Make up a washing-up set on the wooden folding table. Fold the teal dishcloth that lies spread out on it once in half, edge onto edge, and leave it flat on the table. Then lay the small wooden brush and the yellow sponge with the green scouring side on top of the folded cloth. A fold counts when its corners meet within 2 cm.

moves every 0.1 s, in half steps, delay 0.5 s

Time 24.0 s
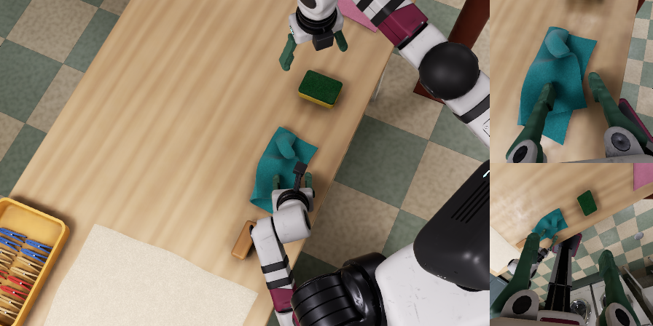C570 R518752392500600500594500533100e567708359 L508832356501574567600495504055e511808261

L491500500500500500490
L491500500
L493500499500500500491
L491500500
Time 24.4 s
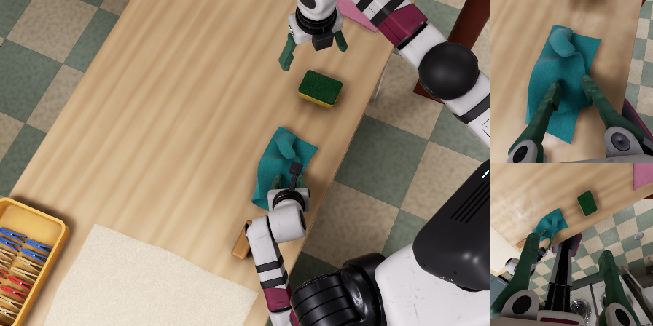C570 R518752392500600500594500533100e567708359 L505832356501574567600495504030e508808261

L491500500
hold
hold
L500498500500500500497
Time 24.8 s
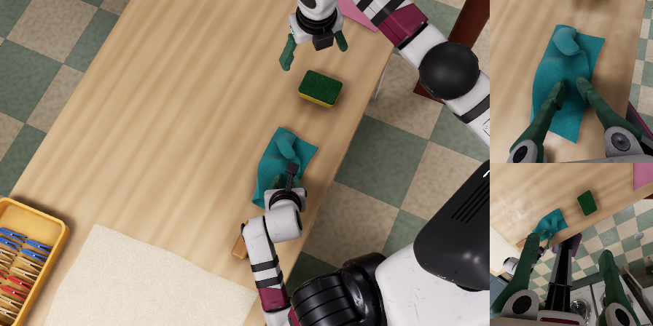C570 R518752392500600500594500533100e567708359 L503832356501574567600495504016e505807261

hold
hold
L500500500500500500506
L500498500
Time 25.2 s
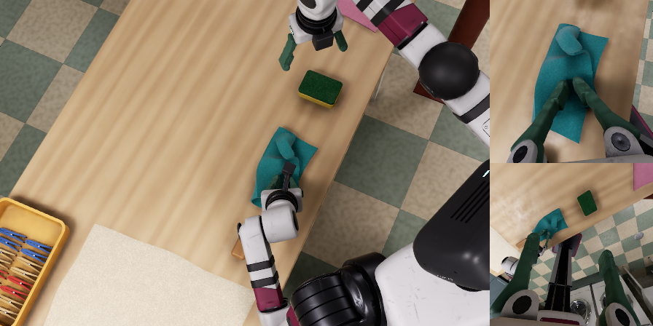C570 R518752392500600500594500533100e567708359 L502832356501574567600495504008e503807261

L496482497
L493466495
L493472495500506500500
L493488495500512500500
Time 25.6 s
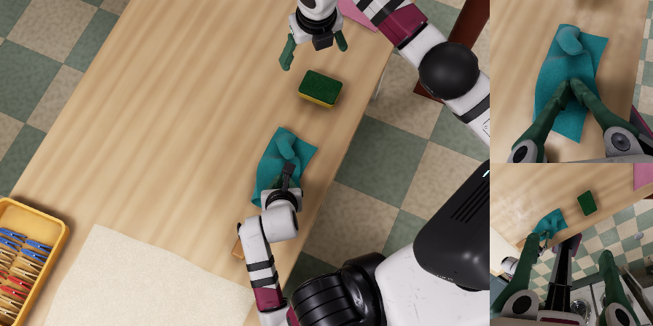C570 R518752392500600500594500533100e567708359 L502831356501575567600495504000e503807261

L494494496502514499500
L496496496500516500500
L496500491500516500500
L496500491500516500500
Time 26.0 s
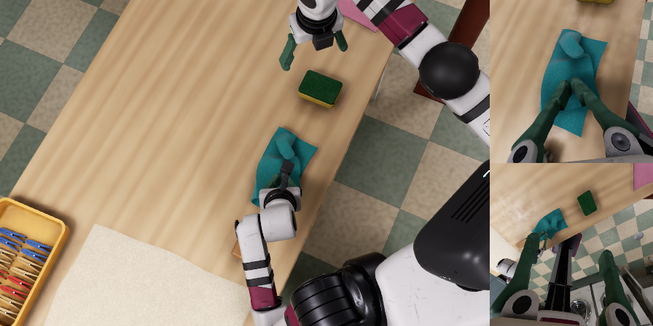C570 R518752392500600500594500533100e567708359 L501826355503574567600495502002e498805261

L494500492500516500500
L494498492500514500500
L494500492500514500500
L494500492500516500500
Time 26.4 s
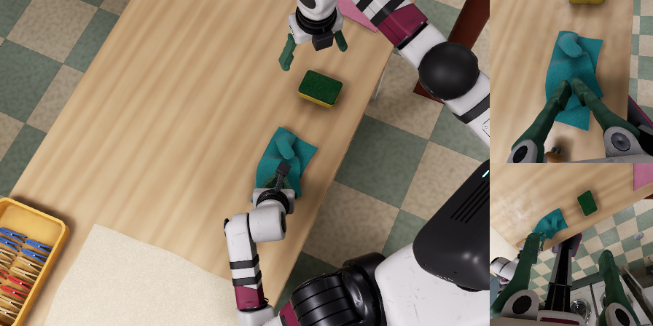C570 R518752392500600500594500533100e567708359 L500826354510574566599495490002e491802260

L494500492500516500500
L494500492500516500500
L493498490500514500500
L495498489502514499500
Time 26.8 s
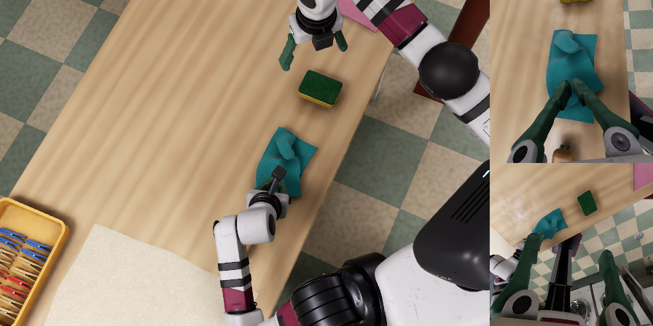C570 R518752392500600500594500533100e567708359 L498826352518574564598495479002e486800259

L496500491500516500500
L494500492500516500500
L494500492500514500500
L495500494500512500500
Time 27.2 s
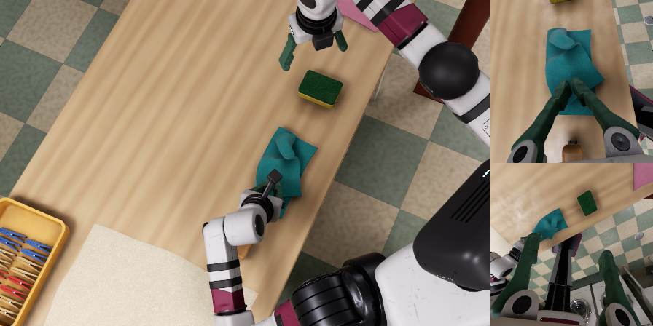C570 R518752392500600500594500533100e567708359 L497825350525574562594495467002e482797258

hold
L499498498500502500500
hold
hold
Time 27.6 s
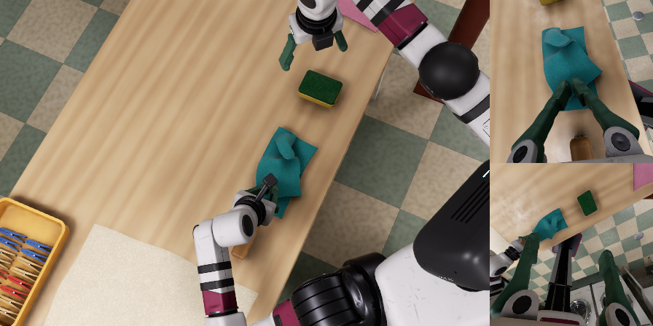C570 R518752392500600500594500533100e567708359 L495825348533574559590495457002e479795257

L510502502501494502509
L518502505503486501518
L521498505504482503500
L523498506502482504528
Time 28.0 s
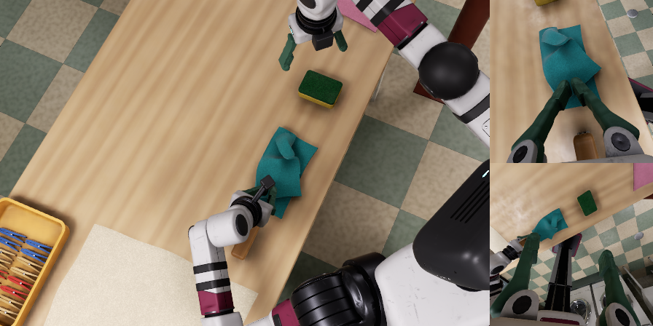C570 R518752392500600500594500533100e567708359 L495825348534574557589495454002e478794257

L523498506502482504500
L521500505501480502533
L521500505503480501500
L521498505504482503526
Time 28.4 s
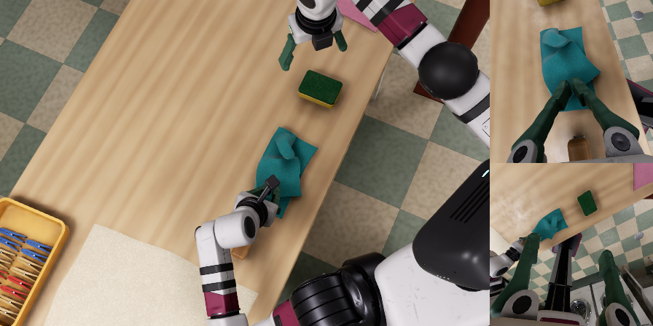C570 R518752392500600500594500533100e567708359 L498825348528574561592497462002e482797256

L522498505502482504500
L522500505502482504516
L519502506502484504500
L513508505501484502500
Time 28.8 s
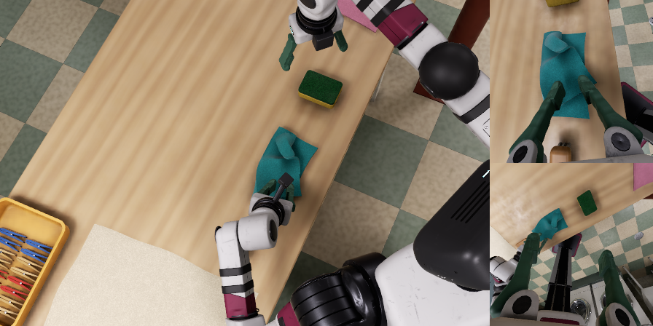C570 R518752392500600500594500533100e567708359 L503825350517573566597499476033e491801256

L510518502500490504500
L507526501501498506500
L504530500502500508500
L502528499501500506492
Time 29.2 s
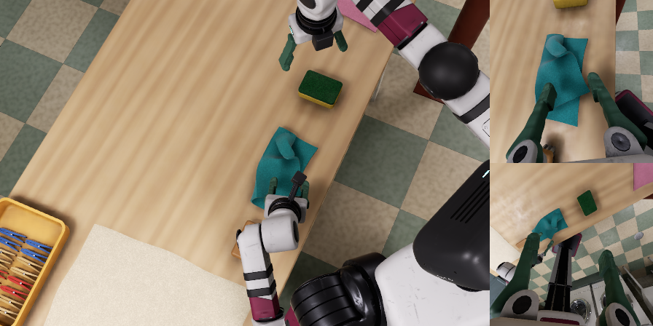C570 R518752392500600500594500533100e567708359 L507825351506572569599502489058e504806256

L497516499500500504500
L493504499500500504484
L491500500
L491500500501500502478
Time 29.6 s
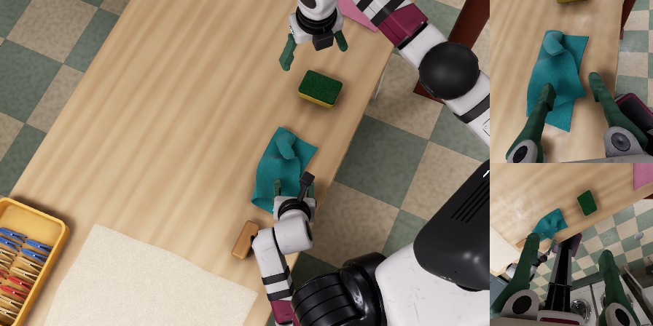C570 R518752392500600500594500533100e567708359 L509830352500572570600506494058e515807255

L491500500500500500500
L491500500498500496490
L489498501499500489490
L487498502500500482490
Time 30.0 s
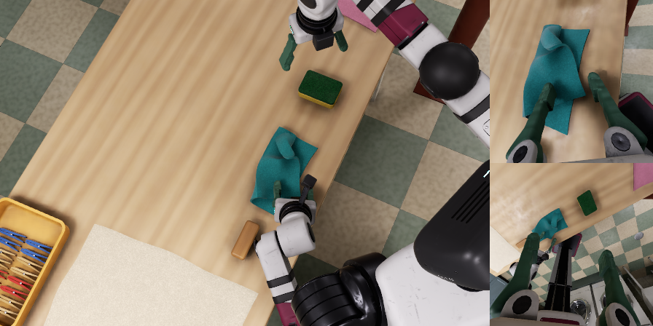C570 R518752392500600500594500533100e567708359 L508832352498572570599509494049e516807255

L487500502498500483490
L489500501499500489490
L491500500500500496491
L492502502
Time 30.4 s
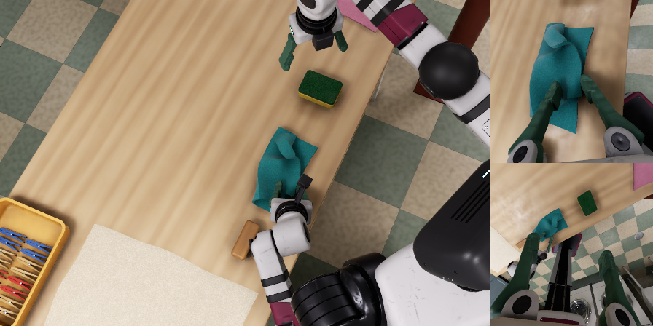C570 R518752392500600500594500533100e567708359 L505832352500572570600506494027e510807255

L496500502500500500497
L498500501
hold
hold
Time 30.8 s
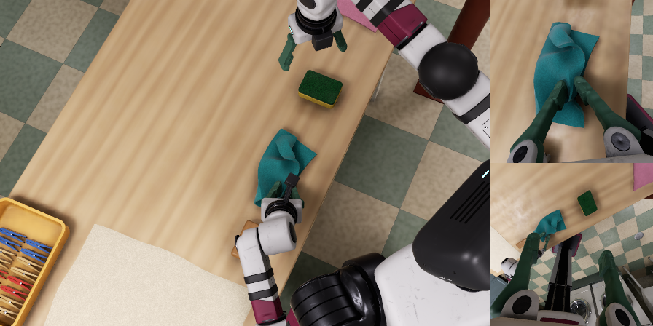C570 R518752392500600500594500533100e567708359 L503832352507572569600497494009e502805255

L500500500500500500497
L500498500
L500490500501500502500
L498480501500500504507
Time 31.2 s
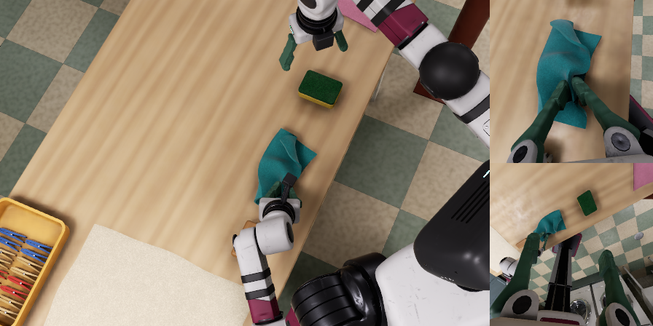C570 R518752392500600500594500533100e567708359 L502832352507572569600497494005e501805255

L496476500500500504500
L496478500
L500488500499500503500
hold
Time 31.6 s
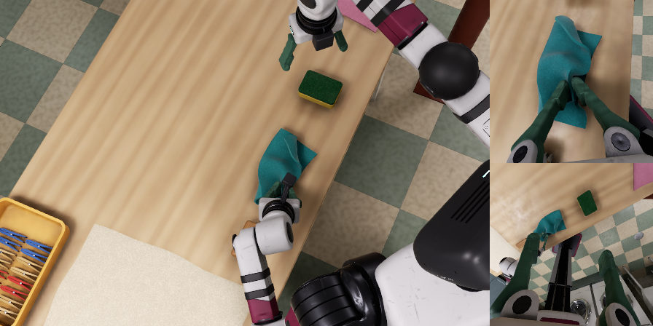C570 R518752392500600500594500533100e567708359 L502831352506572569600497494004e501805255

hold
hold
hold
hold
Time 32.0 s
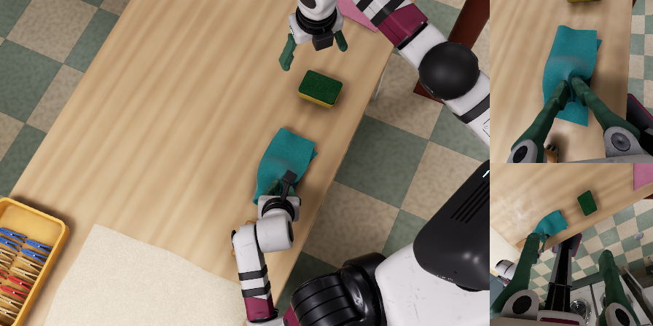C570 R518752392500600500594500533100e567708359 L501827352504572569600500494004e498804256

L498500496500506500500
L496500491502510499500
L493500490502510499500
L493500490500512500500
L496502491500512500500
L497502490500512500500
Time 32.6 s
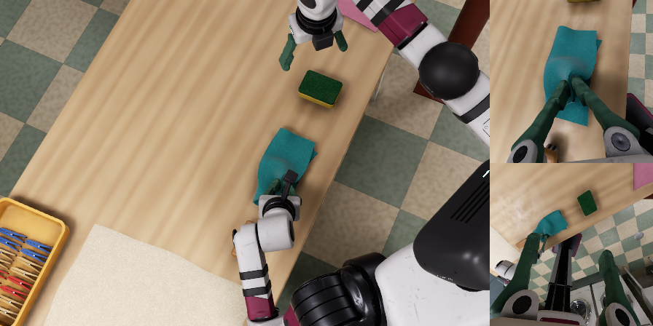C570 R518752392500600500594500533100e567708359 L502827352505572569600500493004e497804256

L496502488500512500500
L496502491500512500500
L496502491500512500500
L496500491500512500500
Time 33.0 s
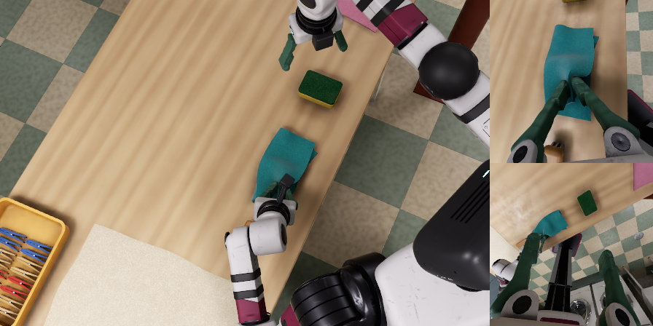C570 R518752392500600500594500533100e567708359 L500827350511572569599500484004e492801253

L495502489500512500500
L496502488500512500500
L496500488500512500500
L496500491500512500500
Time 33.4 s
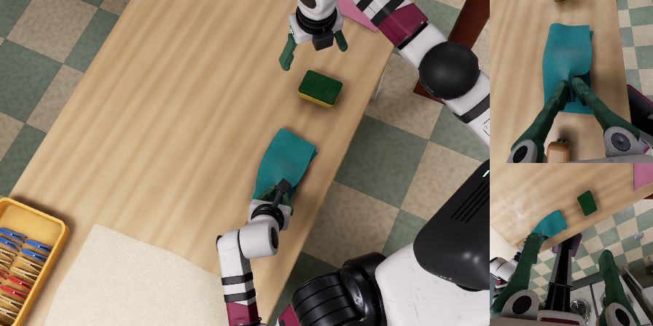C570 R518752392500600500594500533100e567708359 L499827348517572567597500475004e488799251

L496502491500512500500
L496502491502510499500
L496500491502510499500
L496500491500510500500
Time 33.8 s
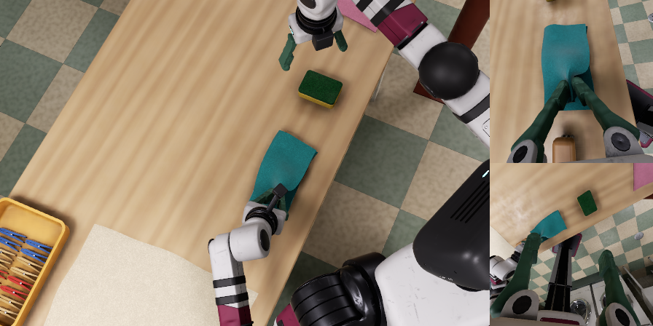C570 R518752392500600500594500533100e567708359 L498828345523572565594500467004e485796250

L499502494
L501500497500502500500
hold
L500500500
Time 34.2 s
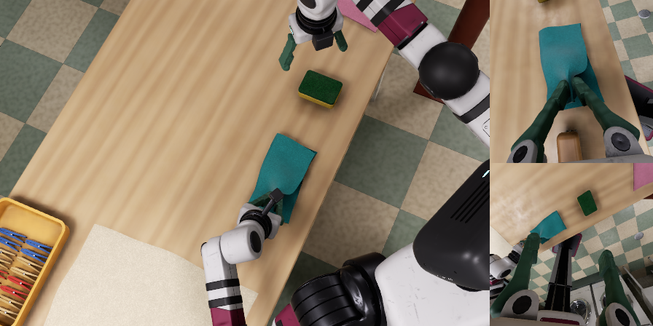C570 R518752392500600500594500533100e567708359 L497828343529572564591500459004e483795248

L500502500
L500506500
L500512500500500500511
L502510499
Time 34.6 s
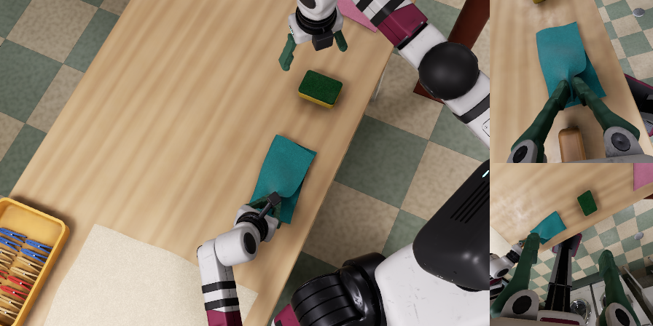C570 R518752392500600500594500533100e567708359 L497828342531572563590500456004e482794248

hold
hold
hold
hold
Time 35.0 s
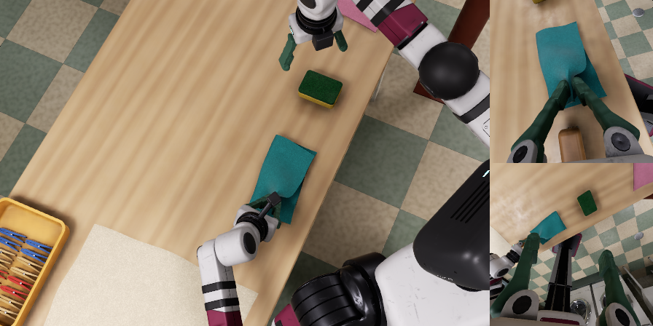C570 R518752392500600500594500533100e567708359 L497829342531572562590500455004e483795248

L502498499500502500515
L508498494
L516496488500500500525
L517496485
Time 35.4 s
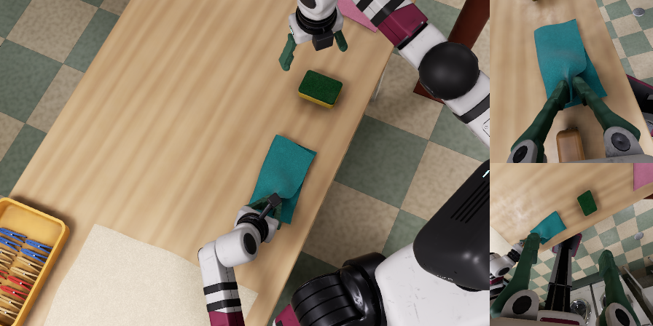C570 R518752392500600500594500533100e567708359 L497830342531572563590500456013e483795248

L515498486500500500522
L513500489
L512500492500500500517
L513500494
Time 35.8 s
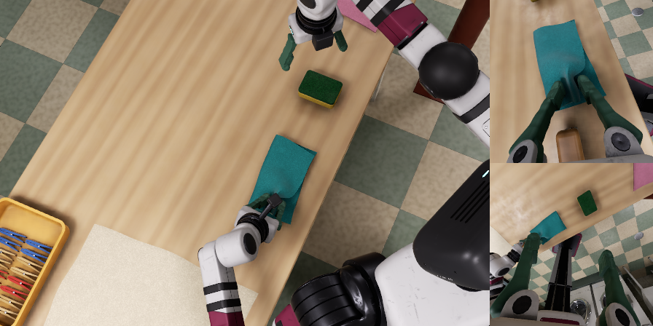C570 R518752392500600500594500533100e567708359 L498830341531572562589500455032e484795247

L511500495
L507500496
L502498499
L502484499
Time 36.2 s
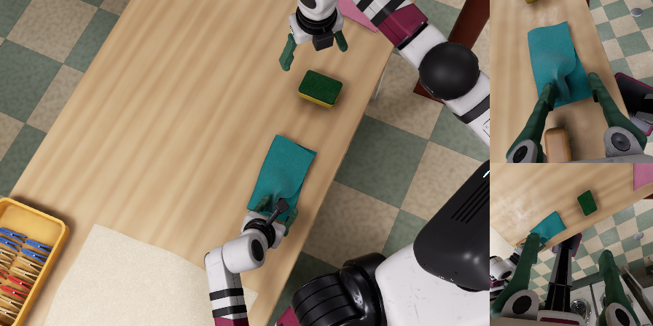C570 R518752392500600500594500533100e567708359 L501829338531572562589500455060e486795244

L501470497
L501460497
L501458497
L502464499
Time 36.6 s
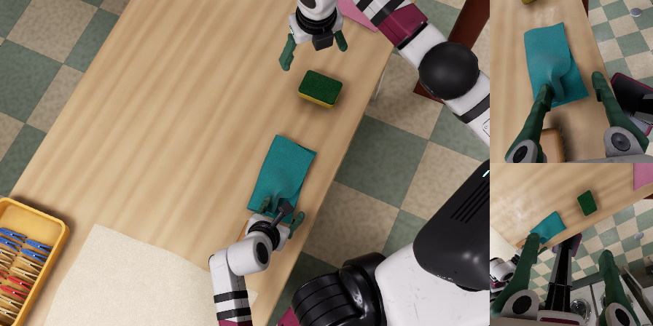C570 R518752392500600500594500533100e567708359 L503829337531572562589500455067e488795243

L502472499
L502484499
hold
hold
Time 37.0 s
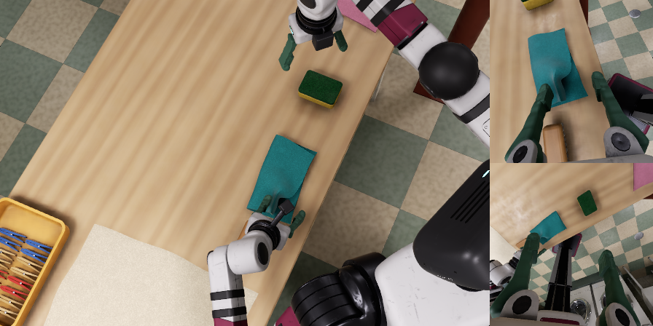C570 R518752392500600500594500533100e567708359 L503822337531572562589500455067e481791243

L487514506500498500500
L474526515
L469532518500498500500
L467534519500496500500
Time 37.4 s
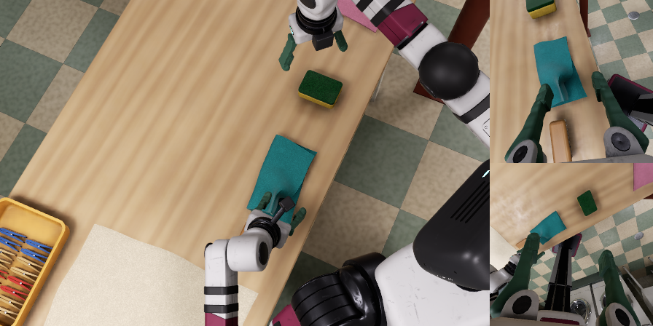C570 R518752392500600500594500533100e567708359 L503817336531572562589500455067e478789244

L469532518500496500500
L472526516
L475514512501498502500
L478504509
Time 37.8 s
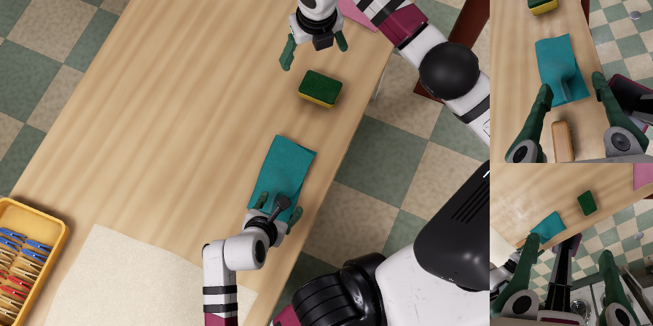C570 R518752392500600500594500533100e567708359 L500821339531572562590500456067e479791246

L479498508
L482496509
L483492506
L485488505
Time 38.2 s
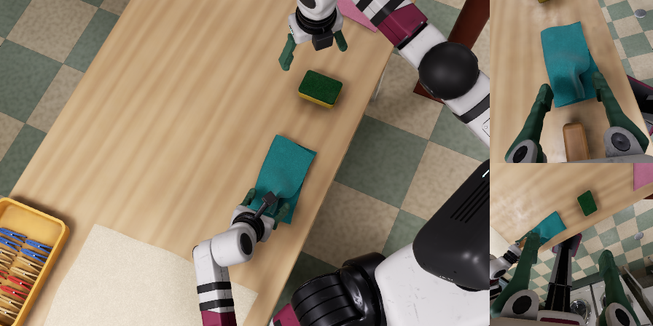C570 R518752392500600500594500533100e567708359 L493828343530572563591500458067e479792248

L491478504
L495468503
L498466501
L498468501
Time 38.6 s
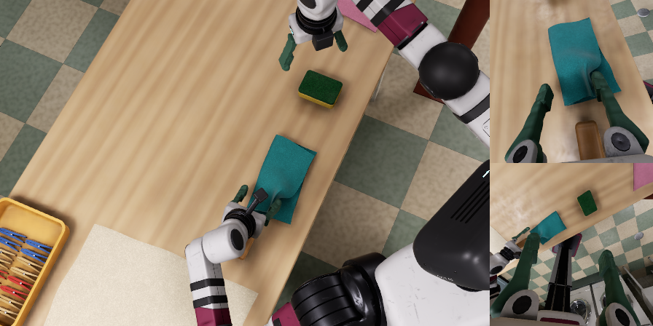C570 R518752392500600500594500533100e567708359 L489827344529572563591500458067e476791250

L498480501
L500494500
hold
hold
